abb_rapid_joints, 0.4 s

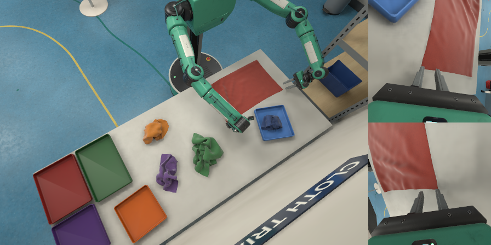R joints 83 18 -101 35 111 -100 -72, 718 -246 825, -44 13 -89, 90 0 -44, 31. L joints 84 24 -109 38 136 -91 -76, 715 243 825, -39 -46 -80, -90 0 44, 28. Torso joints 589. Base. Camera 965 -714 2015, -31 17 -94, 53 85 -1
T_ROB_R: MoveAbsJ [82.7,18.3,-100.7,35.0,111.4,-99.6,-72.2], vmax, fine, tool0;
T_ROB_R: g_MoveTo 30.9;
T_ROB_L: MoveAbsJ [83.9,24.2,-109.0,38.0,136.0,-91.0,-75.8], vmax, fine, tool0;
T_ROB_L: g_MoveTo 28.1;
Set_torso [588.9];
Set_base [0.0,0.0,0.0];

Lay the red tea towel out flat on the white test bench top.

T_ROB_R: MoveAbsJ [89.6,24.8,-103.7,51.8,109.1,-93.6,-64.1], vmax, fine, tool0;
T_ROB_L: MoveAbsJ [92.6,25.5,-117.5,48.9,132.3,-85.3,-71.1], vmax, fine, tool0;
T_ROB_L: g_MoveTo 34.1;
Set_torso [587.8];
